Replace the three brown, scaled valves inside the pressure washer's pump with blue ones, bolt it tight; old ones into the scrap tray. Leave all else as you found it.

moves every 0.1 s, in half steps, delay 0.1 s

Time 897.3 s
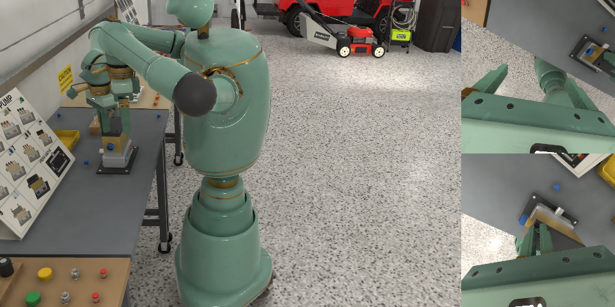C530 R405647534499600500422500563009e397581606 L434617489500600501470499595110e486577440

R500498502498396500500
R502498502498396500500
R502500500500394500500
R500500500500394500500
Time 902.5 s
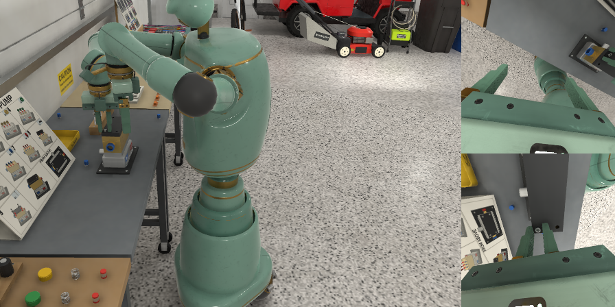C530 R405647534500600501599500516017e395589606 L434617489500600501470499595110e486576440

hold
R502498502500498500490
hold
hold
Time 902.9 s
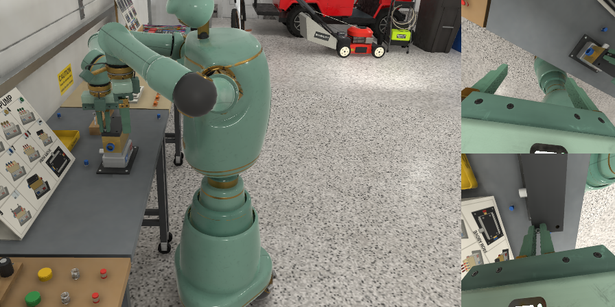C530 R405647534500600501599500516009e395589606 L434617489500600501470499595110e486576440

hold
R500498502500498500497
R500498502500480500500
R500498502500458500500
R500498502500430500500
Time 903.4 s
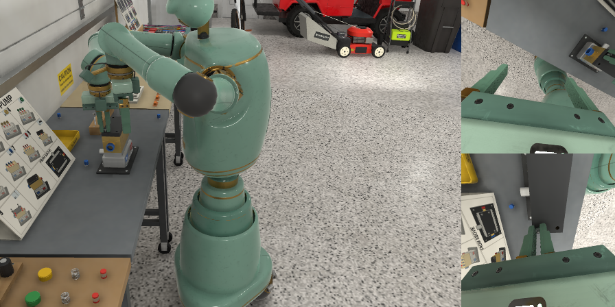C530 R405647534500600501596500527009e395588606 L434617488500600501470499595110e486576440

R500500502500408500500
R500500502500398500500
R500500502500396500500
R500500502500394502500
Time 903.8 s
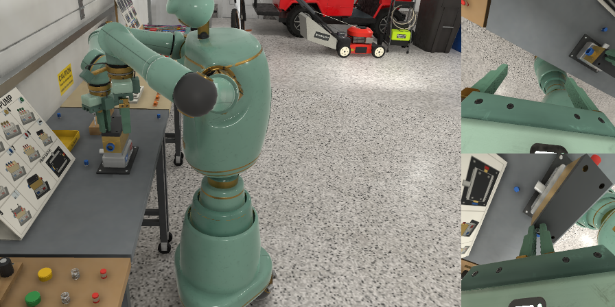C530 R405647534500600500557500582009e396586606 L434617489500600501470499595110e486576440

R500500502500394502500
R500500502500396500500
R500500502500396500500
R500500502500396500500
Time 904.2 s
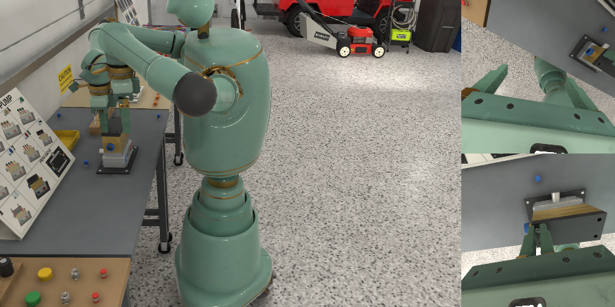C530 R405647534500600500480500598009e397582606 L434617489500600501470499595110e486576440

R500498502500396502500
R500498502500396502500
R500498502500396500500
R500498500500396500500
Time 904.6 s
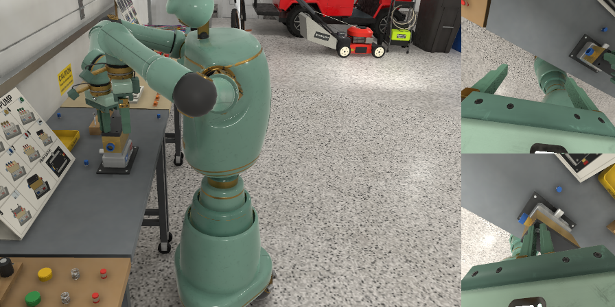C530 R405647535499600499416500554009e398580606 L434617489500600501470499595110e486576440

R500498500500396500500
R500498500500396500500
R502500500500396500500
R502500500498396500500
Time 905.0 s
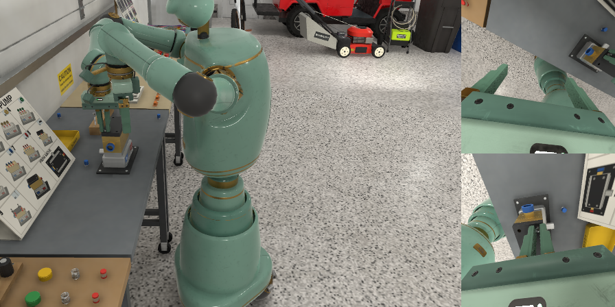C530 R405646535500600499402500478009e398578605 L434617489500600501470499595110e486576440

R502500500500394500500
R502500502500394500500
R502498502500396500500
R502498502500396500500
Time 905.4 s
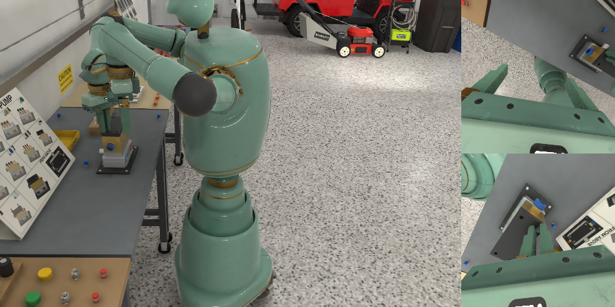C530 R405646535501600499448500415009e399576605 L434617488500600501470499595110e486576440

R502498502500396500500
R502498502500396500500
R502498502500396500500
R502498502500396500500
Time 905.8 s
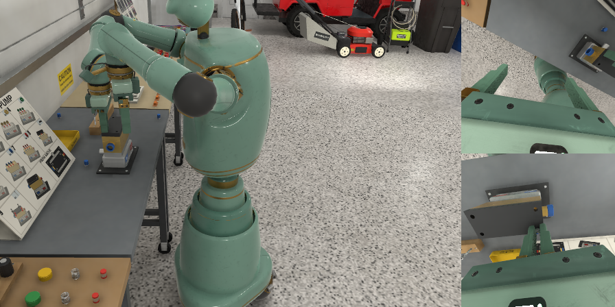C530 R405646535501600500524499403009e399575605 L434617488500600501470499595110e486576440

R502498502500398500500
R502498502500416500500
R502498502500438500509
R502498502500466500500
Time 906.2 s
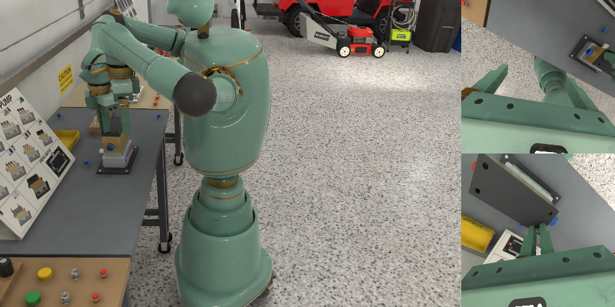C530 R405646534501600500581499441009e399575605 L434617488500600501470499595110e486576440

hold
hold
hold
R500498500500520500500
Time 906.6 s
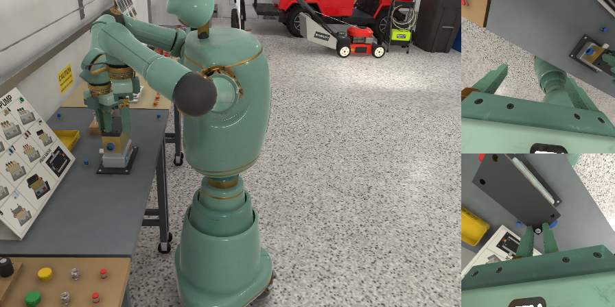C530 R405646535501600500586499449018e400574605 L434617489500600501470499595110e486576440

R500498502500544500500
R502498502502570500500
R502498500502592500500
R500500498500602500500
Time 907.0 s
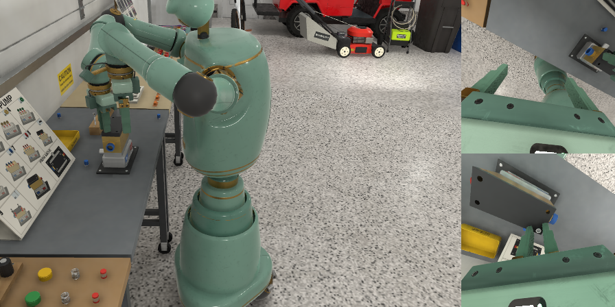C530 R405646535501600501558500419018e400575605 L434617489500600501470499595110e486576440

R500500500500604500500
R500500502500606500500
R500500500500606502500e494510503
R502500500500604500500
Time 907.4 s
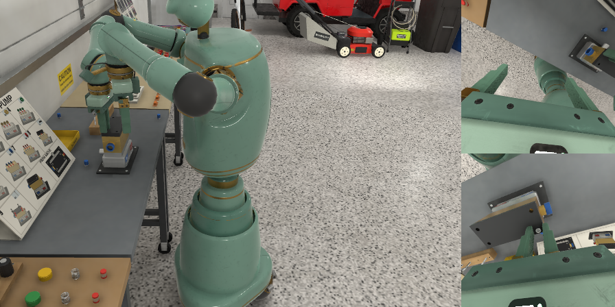C530 R405646535501600500482500402018e399575605 L434617489500600501470499595110e486576440

R502500502500604500500
R500500502500604500500
R500498500500604500500
R502498500500604500500
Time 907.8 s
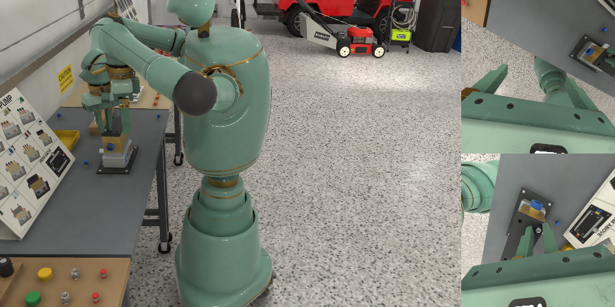C530 R405646535501600499417500444018e398577605 L434617489500600501470499595110e486576440

R502500500500604500500
R500500502500604500500
R498500502500604502500
R500498500500604502500
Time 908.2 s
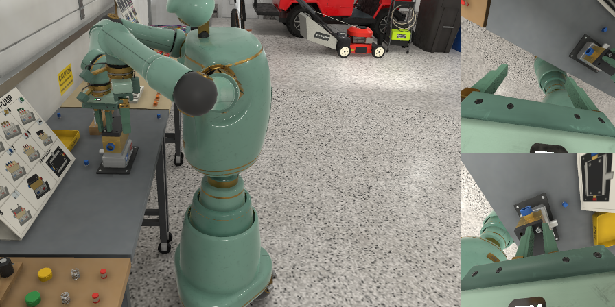C530 R405646535500600499402500520018e398579606 L434617489500600501470499595110e486576440

R502498500500604500500
R500500500500604500500
R500500500500606500500
R500498500500606500500
